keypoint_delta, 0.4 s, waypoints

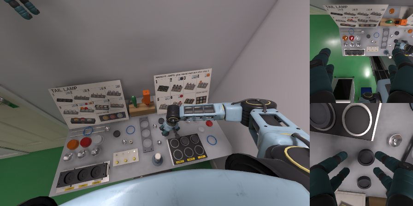R 93 655 250, 1 100 -1, -94 1 -35, 50, tips 19 -34 131, 19 33 131, -19 33 131, -19 -33 131. L -360 67 304, 0 100 0, 98 0 18, 112, tips 19 66 131, 19 -66 131, -19 -66 131, -19 66 131. Base. Head -10 54. Camera 713, 0 81 59, 100 0 0

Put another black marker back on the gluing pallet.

R485511503494501500503500502t500499501i500501501r500500500 L501500500499500499499500499 B500499500
